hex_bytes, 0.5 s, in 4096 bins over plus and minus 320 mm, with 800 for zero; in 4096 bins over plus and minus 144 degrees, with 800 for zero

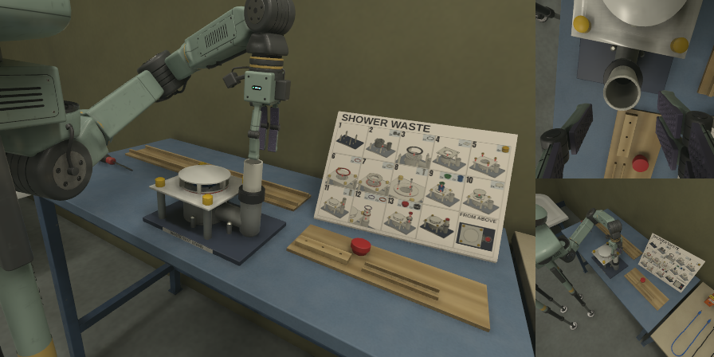R -1 182 624, 0 100 -1, 34 1 94, 61. Base. Camera 1252, 3 37 93, 100 -7 0

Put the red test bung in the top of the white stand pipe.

4FF8769507FD7FD78084B800800800
